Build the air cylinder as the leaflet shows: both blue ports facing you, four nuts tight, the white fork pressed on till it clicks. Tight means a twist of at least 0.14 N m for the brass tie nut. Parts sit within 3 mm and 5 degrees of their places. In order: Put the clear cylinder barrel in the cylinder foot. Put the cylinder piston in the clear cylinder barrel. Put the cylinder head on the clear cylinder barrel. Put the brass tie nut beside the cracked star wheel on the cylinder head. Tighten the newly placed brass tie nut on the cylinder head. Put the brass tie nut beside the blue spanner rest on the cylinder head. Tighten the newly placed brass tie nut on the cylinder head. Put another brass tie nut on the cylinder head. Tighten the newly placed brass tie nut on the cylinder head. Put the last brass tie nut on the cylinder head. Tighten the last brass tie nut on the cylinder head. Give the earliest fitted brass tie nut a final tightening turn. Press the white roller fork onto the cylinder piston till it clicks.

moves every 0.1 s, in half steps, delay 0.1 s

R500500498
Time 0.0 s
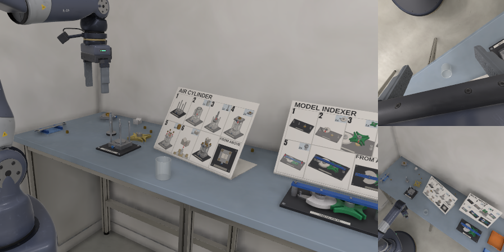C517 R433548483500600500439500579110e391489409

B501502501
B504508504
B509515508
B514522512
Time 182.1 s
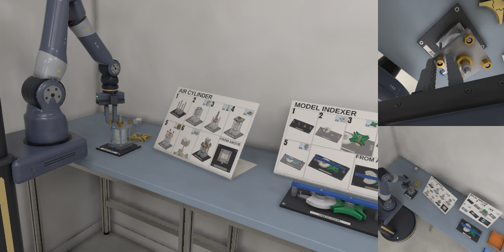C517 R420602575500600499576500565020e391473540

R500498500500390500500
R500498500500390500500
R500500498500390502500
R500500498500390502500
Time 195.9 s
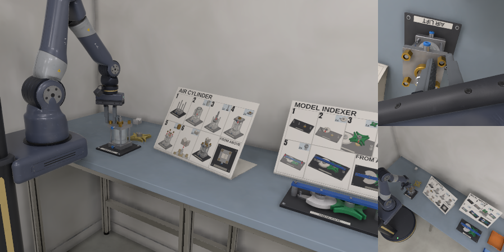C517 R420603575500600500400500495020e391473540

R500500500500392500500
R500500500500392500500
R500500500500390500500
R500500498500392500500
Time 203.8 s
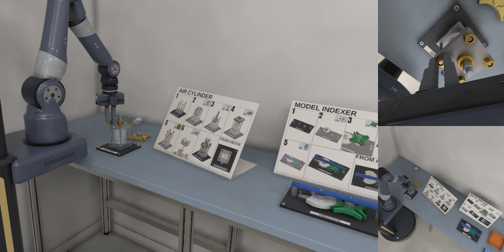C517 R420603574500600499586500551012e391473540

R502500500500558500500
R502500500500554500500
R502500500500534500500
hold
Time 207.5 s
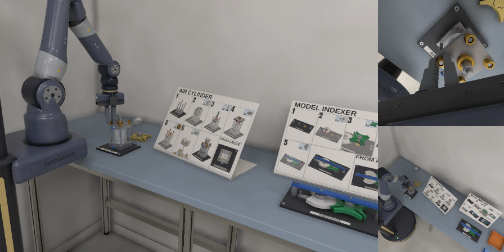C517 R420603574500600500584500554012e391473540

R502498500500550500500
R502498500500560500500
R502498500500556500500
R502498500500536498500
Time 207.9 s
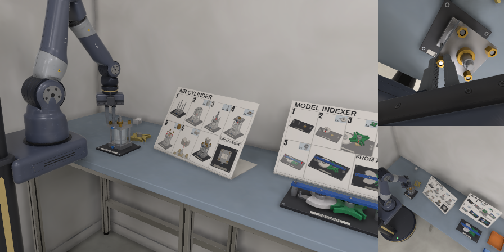C517 R420603574499600500597501524012e391473540

hold
hold
hold
R504498500500504500510
R504498500500504500509
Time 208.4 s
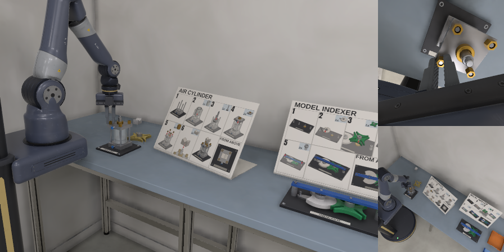C517 R420603574500600499599500515012e391473540

hold
hold
R498488500502492500500
R498468502502476500500
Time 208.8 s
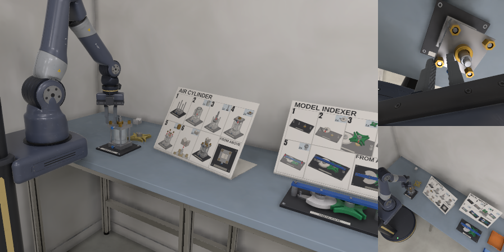C517 R420603575500600499599500513021e391473540

R499462512500456500500
R499478528500436500500
R504492539500424500500
R510498537500420500500
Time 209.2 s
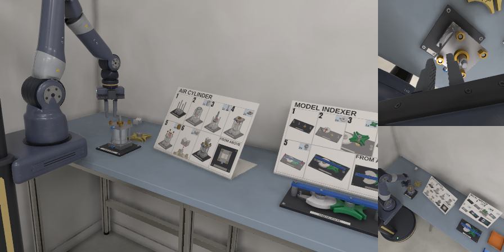C517 R420597578500600500590500544021e388472537

R521500530500420500500
R532500525500418500500
R532506517500430500500
R523518508502448500500
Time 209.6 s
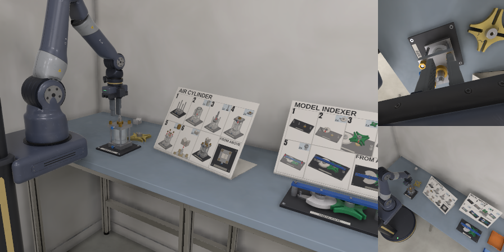C517 R424597585500600500547500588021e391473542

R512526503502464500500
R504526500500476500500
R500520500500486500479
R498510498500494500500
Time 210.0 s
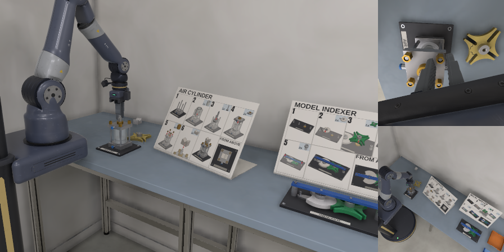C517 R427601586500600500518500598021e396476547

hold
hold
hold
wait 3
R500498500500524500500
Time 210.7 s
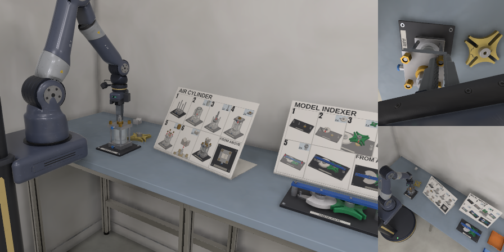C517 R427603586500600500516500599012e396476547

R500498500500550500500
R500500500500560500500
R500500500500560500500
R502500500500558500500
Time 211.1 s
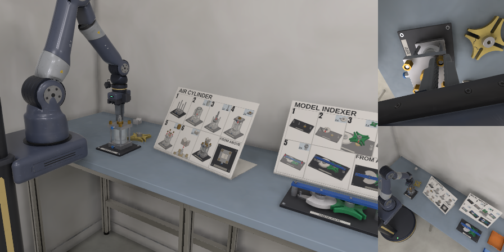C517 R427603586500600500545500589012e396476548

R502500500500560500500
R502500500500560500500
R502500502500556500500
R502500502500538500500
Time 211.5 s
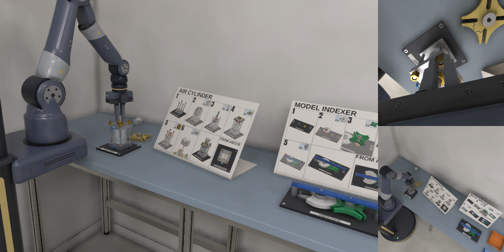C517 R427603586500600500578500562012e396476548

hold
hold
R502500502500502498510
R502500502500502498509
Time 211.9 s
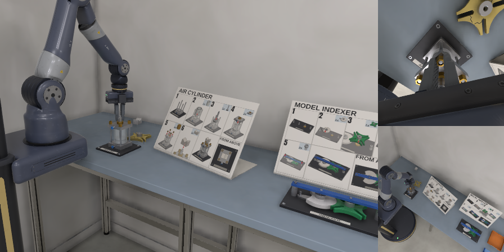C517 R427603586499600500587501549012e396476548

hold
hold
R500494498
R500466502500496500500
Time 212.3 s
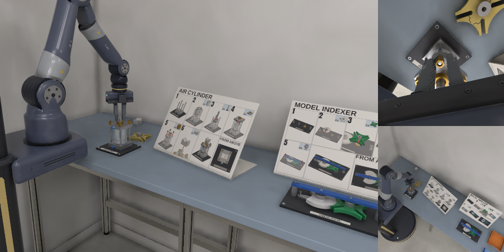C517 R427603587500600500588500548021e396476548

R503442514500488500535
R505460555498458500500
R509496595496426498500
R512518618496412496500
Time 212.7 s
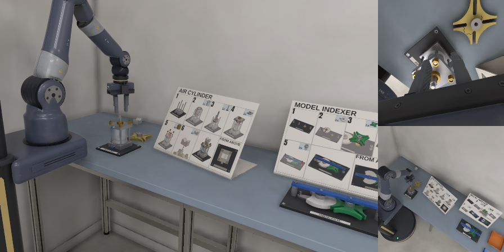C517 R428595592501600499579500561035e393475546

R512522620498410496500
R512524622498408496500
R512524618501410494500
R512524622503408494500
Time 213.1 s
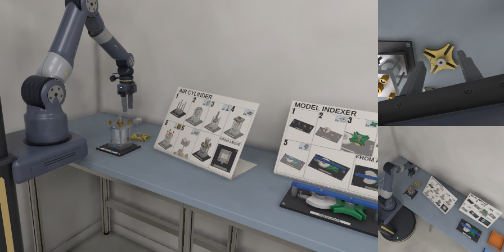C517 R431600622506600498515501599056e398484564

R512524622503408494500
R510524620503410494500
R510522620505410494500
R510522622506408497500
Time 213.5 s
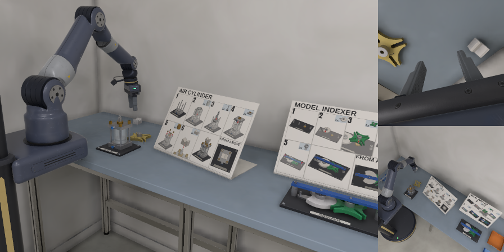C517 R433605649509600504447501585056e400497580

R509524613506416497500
R506534581506440499500
R503542547504464498500
R504530519502484498500
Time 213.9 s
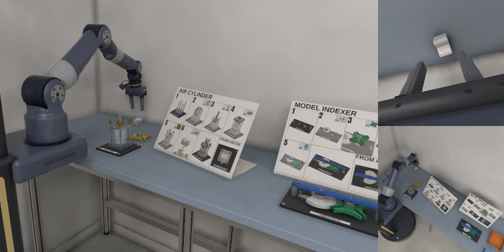C517 R435612670506599511411500545056e403513593

R502514502502496500500
hold
hold
R502498498
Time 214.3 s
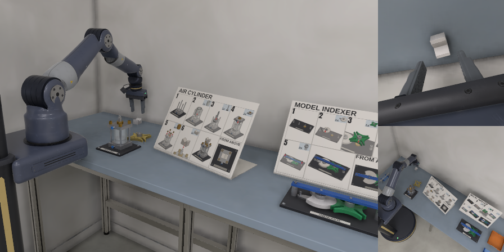C517 R435615672506599512409500541056e404518595

hold
R500502498498500500500
R498522498487500505500
R496542498479498510500
R498552496483498508500
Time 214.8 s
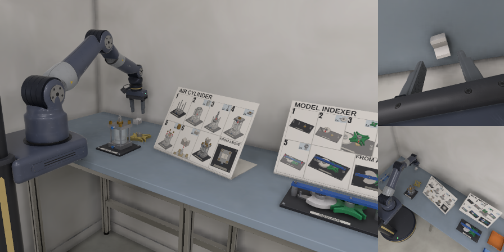C517 R435617672504600509409501541056e404521597

R500546496493500505500
R500540496498500502500
R500532498500500500462
R498518498
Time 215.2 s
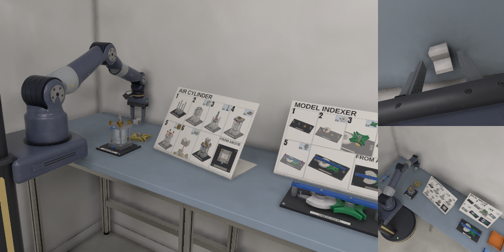C517 R435627672500600500409500541056e406532601

R500506498
hold
hold
hold
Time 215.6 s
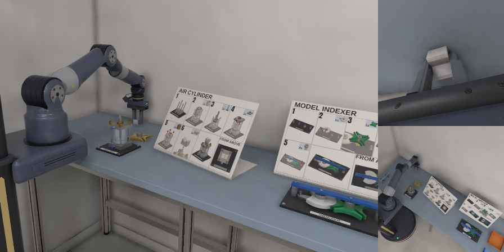C517 R435631672500600500409500541030e406534602

hold
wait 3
R498496496
hold
hold
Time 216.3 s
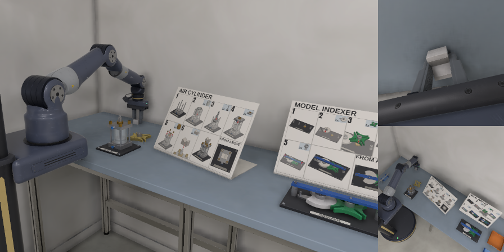C517 R435631671500600500409500541029e406534601

hold
R500462498
R501426492500498500500
R499398470500488500500
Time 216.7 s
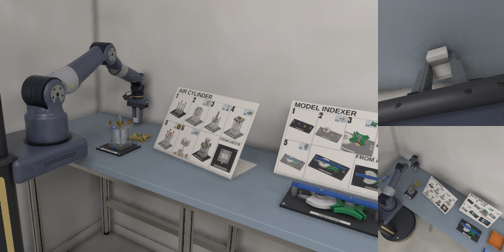C517 R435625671500600501409500541029e406532601

R498396443500476500500
R497412413500464500500
R495440391498454500500
R494454377498448500500
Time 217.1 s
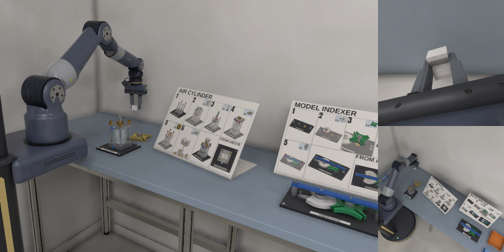C517 R434606657500600501402500520029e404510590

R493462373498446500500
R493464371498444502500
R493464371498444502500
R495466373500446500500
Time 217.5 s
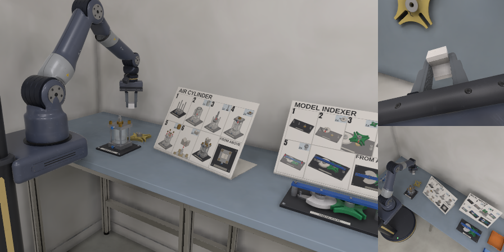C517 R432598629500600500402500479029e401490572

R493466373500446500500
R493464373498446500500
R495464373498444500500
R494466375498446500500
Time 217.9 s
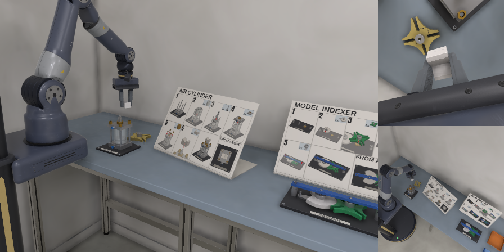C517 R431591605500600501416501445029e395477551

R494470381498448500500
R495484407498460500500
R498502438500474500500
R499510468500486500500
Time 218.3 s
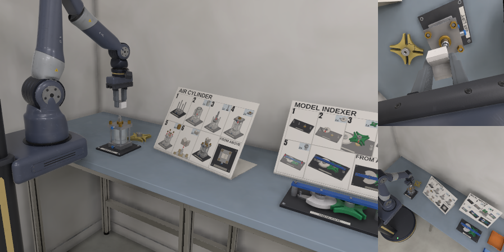C517 R429586579500600501444501417029e387471533

R501508490
R502504500
hold
hold
